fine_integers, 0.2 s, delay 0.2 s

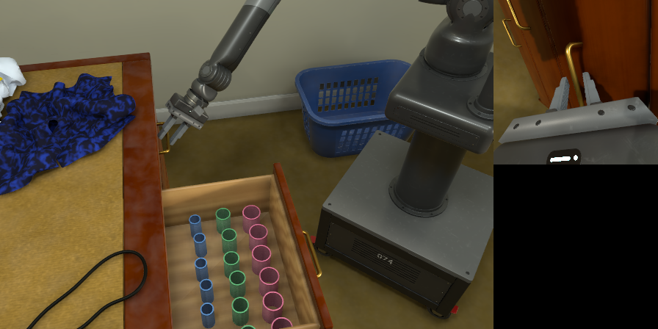R 641 506 70, 30 67 -68, 49 50 71, 29. Camera -87 1171 977, 39 -57 -73, -83 -56 0
64093,50582,6965,9265,26599,12308,2869

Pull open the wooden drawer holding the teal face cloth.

64080,50546,6969,9271,26594,12306,0
